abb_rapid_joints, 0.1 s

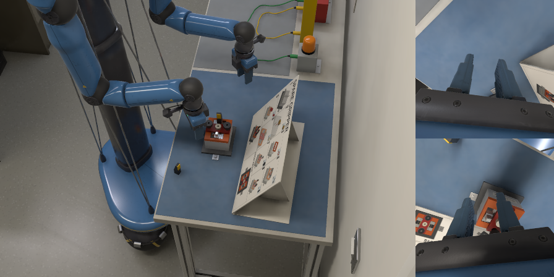R joints -32 -1 106 1 -105 -31, 372 -30 141, -1 1 -100, -89 45 1, 38. L joints 15 -15 115 0 -99 -121, 331 283 112, 1 0 -100, 96 -27 1, 36. Torso joints 818. Base. Camera 1196 -787 1682, -41 40 -82, 75 65 -6
T_ROB_R: MoveAbsJ [-32.1,-1.2,106.1,0.6,-104.9,-31.2], vmax, fine, tool0;
T_ROB_R: g_MoveTo 37.7;
T_ROB_L: MoveAbsJ [15.1,-15.5,114.5,0.1,-98.7,-120.5], vmax, fine, tool0;
T_ROB_L: g_MoveTo 36.5;
Set_torso [817.6];
Set_base [0.0,0.0,0.0];

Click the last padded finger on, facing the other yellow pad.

T_ROB_R: MoveAbsJ [-28.0,-4.0,107.1,0.4,-103.3,-20.6], vmax, fine, tool0;
